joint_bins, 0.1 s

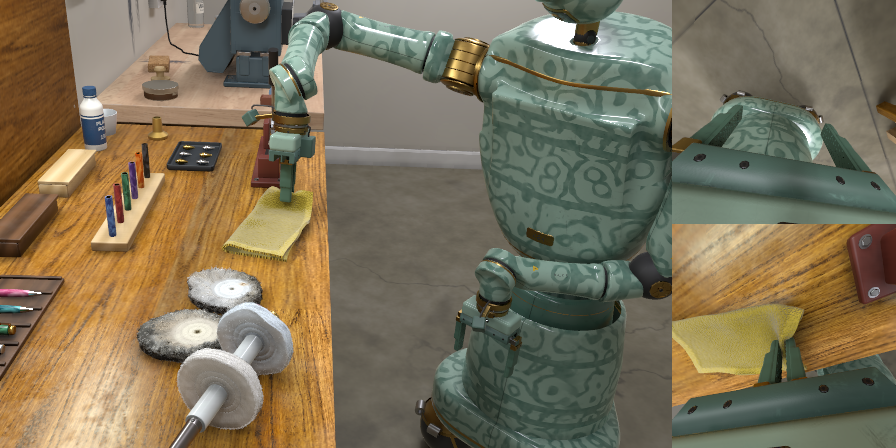R joints 132 62 -120 105 122 -85 122, 551 -336 835, 12 7 -99, -84 -53 -14, 8. L joints 10 -1 -51 96 30 -112 87, 285 -14 496, 0 0 -100, 0 -100 0, 110. Torso joints 160. Camera 1324 487 1343, -66 -60 -45, -69 73 5

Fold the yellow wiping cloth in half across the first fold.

131 119 130 120 136 121 130 17 128 128 128 128 128 128 128 255 128
